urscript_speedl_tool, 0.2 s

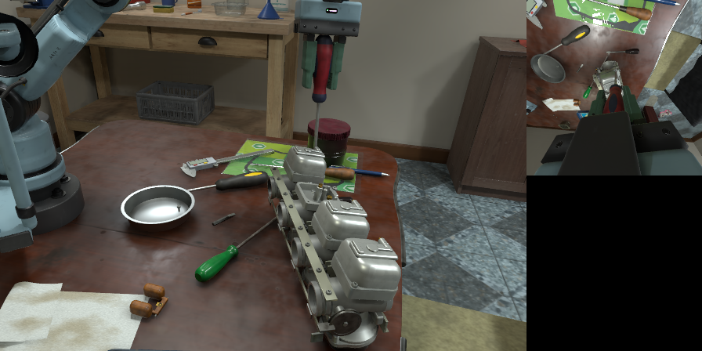R 99 176 658, -4 99 -16, 99 6 11, 32. Camera 424, 1 48 88, 100 -3 0

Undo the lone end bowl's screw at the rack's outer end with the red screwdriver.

speedl(in_tool([-0.002, -0.001, 0.000, 0.01, -0.03, -2.17]), a=5)
rq_move(195)
